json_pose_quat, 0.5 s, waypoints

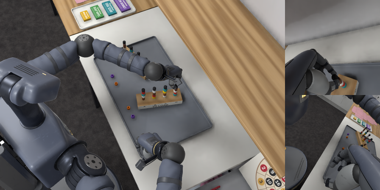R 274 -259 198, -18 8 -98, 25 97 4, 13, tips 15 27 124, 15 67 125, 6 43 74, -10 40 66, -22 39 60. L 629 -107 121, 7 -18 -98, -98 -18 -4, 3, tips 15 -33 124, 16 -57 125, 7 -45 64, -10 -43 57, -22 -42 51. Camera -8 -575 1301, 35 38 -85, 73 -68 -1
{"right": {"position": [0.274, -0.259, 0.198], "rotation": [0.092, -0.126, -0.987, -0.030], "gripper": 0.013, "thumb": [0.015, 0.027, 0.124], "index": [0.015, 0.067, 0.125], "middle": [0.006, 0.043, 0.074], "ring": [-0.010, 0.040, 0.066], "little": [-0.022, 0.039, 0.060]}, "left": {"position": [0.629, -0.107, 0.121], "rotation": [0.047, 0.764, -0.638, 0.087], "gripper": 0.003, "thumb": [0.015, -0.033, 0.124], "index": [0.016, -0.057, 0.125], "middle": [0.007, -0.045, 0.064], "ring": [-0.010, -0.043, 0.057], "little": [-0.022, -0.042, 0.051]}}

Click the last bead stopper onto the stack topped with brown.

{"right": {"position": [0.275, -0.259, 0.198], "rotation": [0.092, -0.125, -0.987, -0.030], "middle": [0.006, 0.044, 0.075], "little": [-0.021, 0.039, 0.060]}, "left": {"position": [0.629, -0.107, 0.126], "rotation": [0.047, 0.764, -0.638, 0.085], "gripper": 0.000, "thumb": [0.016, -0.041, 0.122], "index": [0.017, -0.049, 0.123], "middle": [0.007, -0.045, 0.063], "ring": [-0.010, -0.043, 0.056]}}
